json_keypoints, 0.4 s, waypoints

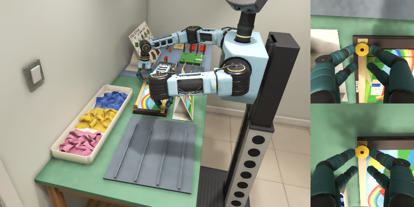R 567 -286 61, 0 5 -100, -100 -10 0, 22, tips 19 -19 131, 19 19 131, -19 17 131, -19 -17 131. L 384 -27 60, 0 0 -100, 99 10 0, 21, tips 19 18 132, 19 -19 132, -19 -18 131, -19 17 131. Base. Camera 181 1044 798, 19 -81 -56, -97 -24 2
{"right": {"points": [567.2, -292.2, 181.3, 587.7, -283.8, 61.5, 545.9, -287.9, 61.5], "thumb": [18.6, -19.0, 131.4], "index": [18.6, 19.2, 131.2], "middle": [-18.6, 17.0, 131.0], "ring": [-18.6, -16.9, 130.7]}, "left": {"points": [384.2, -27.4, 180.4, 404.6, -25.4, 60.4, 363.8, -29.5, 60.4], "thumb": [18.7, 18.2, 131.5], "index": [18.6, -18.9, 131.8], "middle": [-18.6, -17.8, 130.7], "ring": [-18.6, 17.2, 131.1]}, "base": [0.0, 0.0, 0.000]}

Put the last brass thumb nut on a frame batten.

{"right": {"points": [567.6, -291.3, 173.8, 586.4, -283.3, 54.0, 548.1, -287.0, 53.9], "thumb": [18.6, -17.4, 131.0], "index": [18.6, 16.5, 130.2], "middle": [-18.6, 16.6, 130.7], "ring": [-18.6, -16.5, 130.6]}, "left": {"points": [384.3, -27.0, 173.1, 402.9, -25.2, 53.1, 365.9, -28.9, 53.1], "thumb": [18.7, 17.0, 131.2], "index": [18.6, -16.8, 131.3], "middle": [-18.6, -17.3, 130.9], "ring": [-18.6, 17.6, 131.2]}, "base": [0.0, 0.1, 0.000]}
